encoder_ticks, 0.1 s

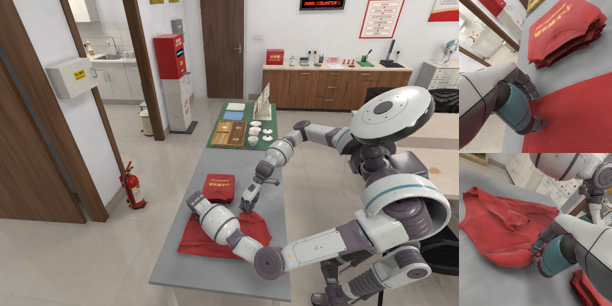R joints 76 63 -73 125 -128 44 -160, 586 -147 53, 5 6 -100, 69 72 8, 0, tips 23 53 151, 32 70 154, 6 66 152. L joints 82 10 -53 63 62 -60 -39, 884 -99 27, 15 3 -99, -32 95 -2, 46, tips 21 -25 153, 30 -91 155, 6 -92 154. Torso joints 452. Base. Camera 544 809 1075, 13 -82 -55, -99 -14 -2
2917,2767,1215,3468,595,2549,226,0,23,53,151,32,70,154,6,66,152,2976,2163,1441,2764,2750,1360,1607,46,21,-25,153,30,-91,155,6,-92,154,452,0,0,2048

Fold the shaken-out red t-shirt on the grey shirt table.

2917,2767,1215,3468,595,2549,226,0,25,78,139,29,51,145,7,62,149,2975,2161,1441,2757,2751,1364,1602,47,21,-25,153,30,-91,155,6,-92,154,452,0,0,2048
